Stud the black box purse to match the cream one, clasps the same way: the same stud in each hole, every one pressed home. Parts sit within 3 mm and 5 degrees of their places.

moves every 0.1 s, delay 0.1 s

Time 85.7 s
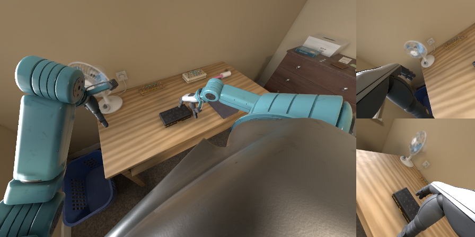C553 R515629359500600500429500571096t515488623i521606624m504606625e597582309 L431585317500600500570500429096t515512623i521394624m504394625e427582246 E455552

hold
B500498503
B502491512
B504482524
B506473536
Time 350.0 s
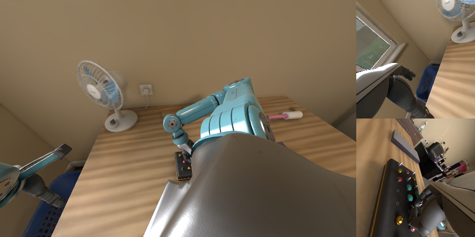C542 R516627313496598482586494450001t518534606i518557608m506544571e557556348 L416583272500600500593500463096t515512623i521394624m504394625e415564200 E432542

R499500502500498500500
R499500503500497500500
R500500503500497500500
R499500504500497500500
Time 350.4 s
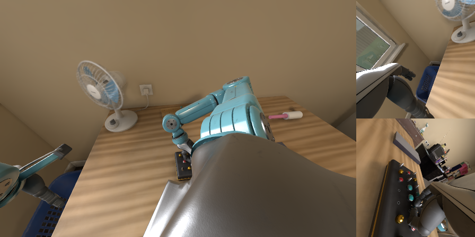C542 R516627314497598482588494452001t518534607i518557608m506544568e556556349 L416583272500600500593500463096t515512623i521394624m504394625e415564200 E432542

R499501504500497500500
R499501503500497500500
R499501503500497500500
R499501503
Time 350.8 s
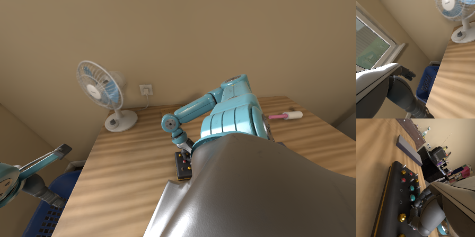C542 R516627315498598482590494456001t518534607i518557608m506544568e555554350 L416583272500600500593500463096t515512623i521394624m504394625e415564200 E432542

hold
hold
hold
Rt500502499i500498499
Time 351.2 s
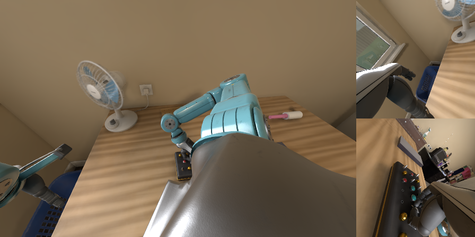C542 R516627315498598482590494457001t518535606i518557608m506544568e554554350 L416583272500600500593500463096t515512623i521394624m504394625e415564200 E432542

Rt500501500i500499500
Rt500499500i500501500
Rt500498500i500502500
Rt500497500i500502500
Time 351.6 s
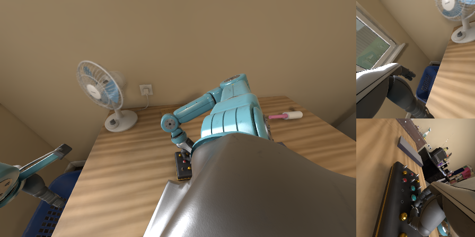C542 R516627315498598482590494457001t517534607i518557608m506544568e554554350 L416583272500600500593500463096t515512623i521394624m504394625e415564200 E432542

R500500500t500497500i499503500
Rt500497500i499504500
Rt500499500i499504500m500500501
Rm500500502
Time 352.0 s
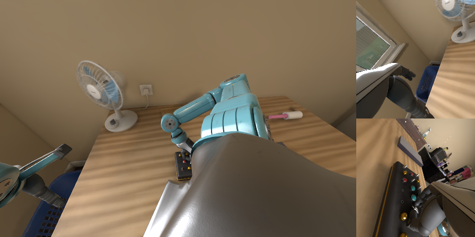C542 R516627315498598482590494457007t517531606i518561608m506544568e554554350 L416583272500600500593500463096t515512623i521394624m504394625e415564200 E432542

R500501499i500501499m500500504
R499502499m500500504
R499503499m500500502
Rm500500502
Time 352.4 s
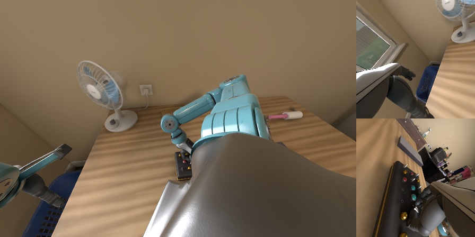C542 R515628315498598482590494457007t517531606i518563608m506543572e554555350 L416583272500600500593500463096t515512623i521394624m504394625e415564200 E432542

R500501499
hold
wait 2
Rt500505500i501495500
hold
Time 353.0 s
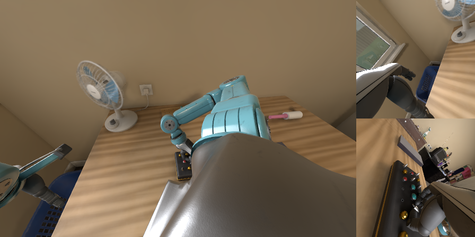C542 R515628315498598482590494457007t518531606i518563608m506543574e554555350 L416583272500600500593500463096t515512623i521394624m504394625e415564200 E432542

Ri501495500
Ri500495500
Rt500498500i500499500
Rt500500499i500498499m500500498
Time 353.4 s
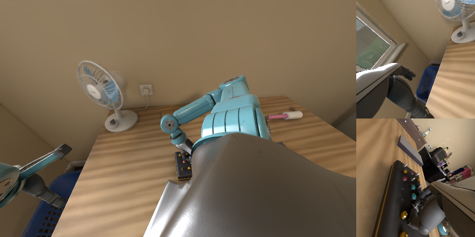C542 R515628315498598482590494457001t518535606i519558608m506543574e554555350 L416583272500600500593500463096t515512623i521394624m504394625e415564200 E432542

R500500500m500500497
R500497500t500503499i500498499m500500497
R501494500m500500497
R501492500i500497499m500500497
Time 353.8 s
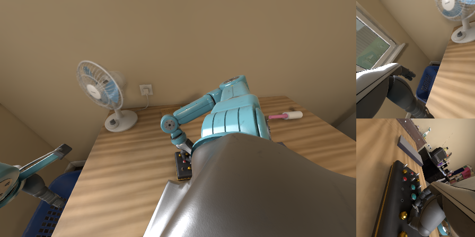C542 R515628315498598482590494457001t518534606i518557608m506543571e554555350 L416583272500600500593500463096t515512623i521394624m504394625e415564200 E432542

R500490500m500500497
R499488501
R499488501t500503499m500501498e504498499
R500488500e504500498
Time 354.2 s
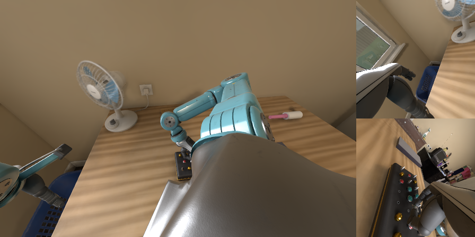C542 R515623315498598482590494457001t518534606i518557608m507543568e555553350 L416583272500600500593500463096t515512623i521394624m504394625e415564200 E432542

R500490500e504502498
R500495500e503503498
hold
hold
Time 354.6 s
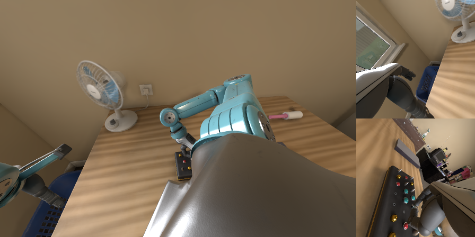C542 R515619315498598482590494457001t518534606i518557608m507544566e556554349 L416583272500600500593500463096t515512623i521394624m504394625e415564200 E432542

hold
R499500504500504500500t501504498i501496498
R498500507500510500500t501506498i501495498m500500499
R498501511500515500500m500500498
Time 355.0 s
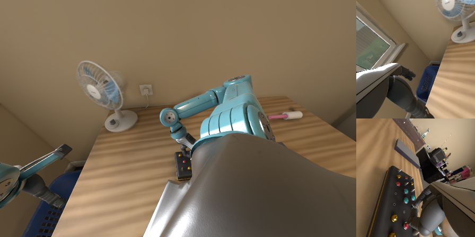C542 R515620316497598482589494455001t518535606i518557608m507544566e557555348 L416584272500600500593500463096t515512623i521394624m504394625e415565200 E432542

R497501514500517500500i501494498m500500497e513504492
R496502517500519500500i501494497e511501493
R495502519501519500500
R495501521501519500500
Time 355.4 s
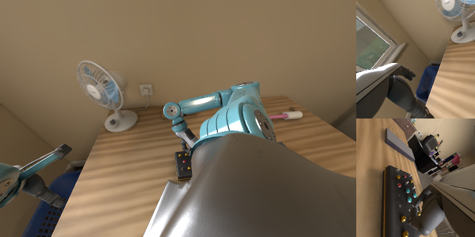C542 R513620321493598482576494435000t518535606i519557608m507544564e563558345 L416584272500600500593500463096t515512623i521394624m504394625e415564200 E432542

R495499523500519500500
R495499525500520500500
R496499526500520500500
R497499527501519500500
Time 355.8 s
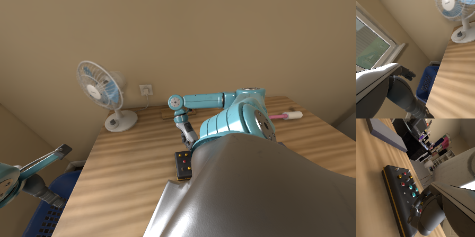C542 R511620331489598485555494416000t518535606i518557608m507544563e566561341 L416584272500600500593500463096t515512623i521394624m504394625e415565200 E432542

R496499527501519500500
R496501527500519500500
R496502526500519500500
R497504525501519500500
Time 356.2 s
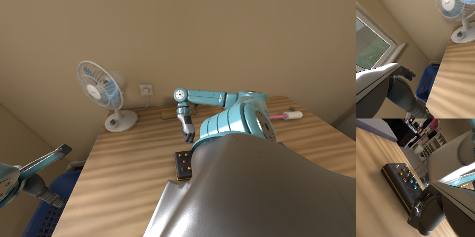C542 R509620342485598489529494405000t518535606i518557608m507544563e567563340 L416584272500600500593500463096t515512623i521394624m504394625e415565200 E432542

R497507524501519500500e500501500
R497511523501519500500
R497514521500519500500
R497518517500520500500
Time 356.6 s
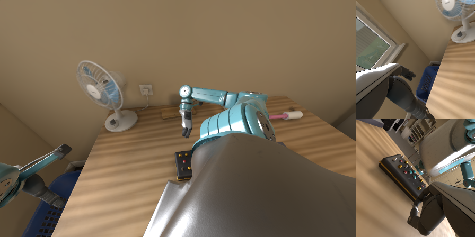C542 R508623353483598494502494400000t518535606i518557608m507544563e567564340 L416583272500600500593500463096t515512623i521394624m504394625e415565200 E432542

R499520514501520500500
R500520510501519500500
R499518507500519500500
R499516505500520500500
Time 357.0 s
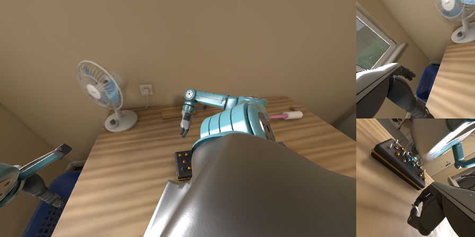C542 R507630359482598499473494404000t518535606i518557608m507544563e568568337 L416583272500600500593500463096t515512623i521394624m504394625e415564200 E432542

R500513503501519500500
R501510502501515500500
R501507501500511500500
R501507501500506500500
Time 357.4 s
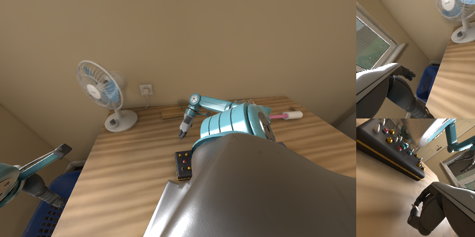C542 R507636361482598504449494414000t518535606i518557608m507544563e571573332 L416583272500600500593500463096t515512623i521394624m504394625e415564200 E432542

R500507500
R500506500
R500505500
R500503500
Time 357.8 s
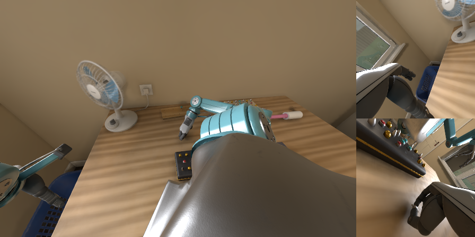C542 R507639361483598505445494417000t518535606i518556608m507544563e571574331 L416583272500600500593500463096t515512623i521394624m504394625e415564200 E432542

R500503500
hold
hold
hold
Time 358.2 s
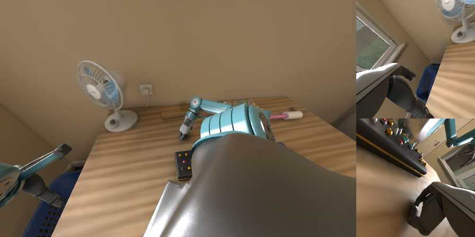C542 R507640361483598505445494417000t518535606i519556608m507544563e571575331 L416583272500600500593500463096t515512623i521394624m504394625e415564200 E432542

Rt500503499i501497499
Rt500499500i500499500
Ri500501500
Rt500498500i499502500
Rt500498501i500503500
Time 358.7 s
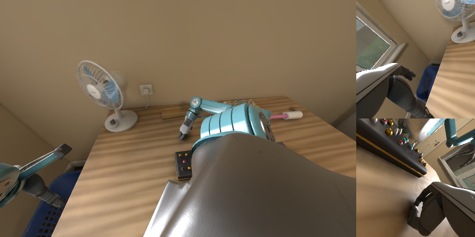C542 R508640361483598505445494417002t518534606i518558608m507544563e571575331 L416583272500600500593500463096t515512623i521394624m504394625e415564200 E432542

Rt500497501
Rt500495501i499507499m500499504
Rt500494501i499505499m500499507
Rt499495501m500499507
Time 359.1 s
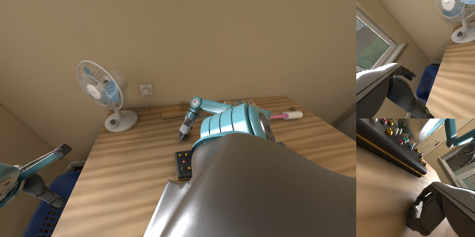C542 R508640361483598505445494417008t518530607i518563608m507544565e571575331 L416583272500600500593500463096t515512623i521394624m504394625e415564200 E432542

Rt499496499m500500506
Rm500500504
Rt500499499
R500500500498500497500t500502500m500500502
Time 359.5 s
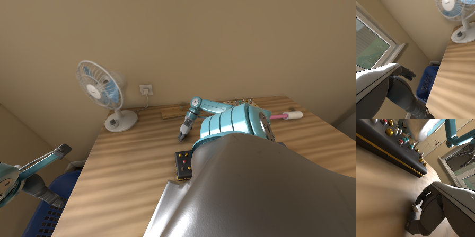C542 R508640361483598505445494417013t517526606i518565608m507543573e571575331 L416583272500600500593500463096t515512623i521394624m504394625e415564200 E432542

R499499499494500491500t501504500
R499499500490500487500
R499500500489500485500
R499501500490500485500
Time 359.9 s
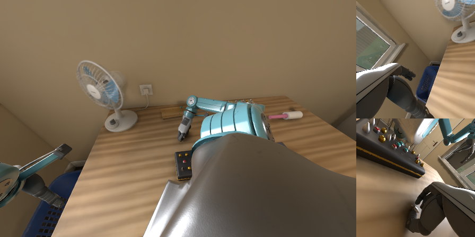C542 R508640361496600495444494417010t518529606i518565608m507543574e567572336 L416583272500600500593500463096t515512623i521394624m504394625e415564200 E432542

R499500500490500485500
R500500501490500485500
R500500501490500485500
R500501500490500485500
